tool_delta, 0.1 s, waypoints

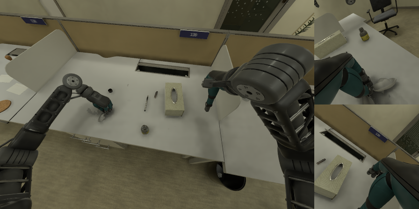R 186 319 238, 0 100 0, 18 0 98, 96, tips 15 -12 123, 21 106 124, 4 106 125, -13 107 122. L -301 554 288, -2 99 -13, -98 0 17, 0, tips 15 -36 126, 21 -50 125, 4 -47 125, -12 -47 122. Base. Head 10 58. Camera 1320, 0 85 52, 100 0 0

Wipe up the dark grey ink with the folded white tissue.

R500500500 L500497501500499500500t501489497i499506498m500503498r500500500 B500500500
